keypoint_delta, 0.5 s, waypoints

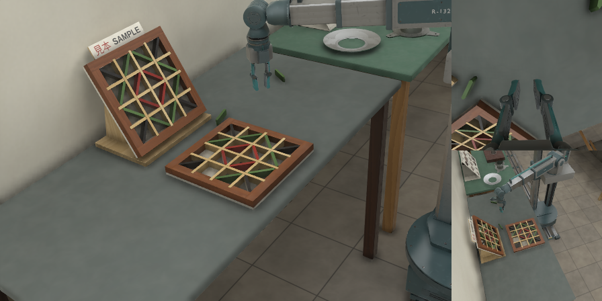R 36 835 1603, 0 100 -1, 96 0 28, 24. Camera 910, -5 56 83, 100 9 0

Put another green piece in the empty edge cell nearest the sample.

R566519668501501500499501506
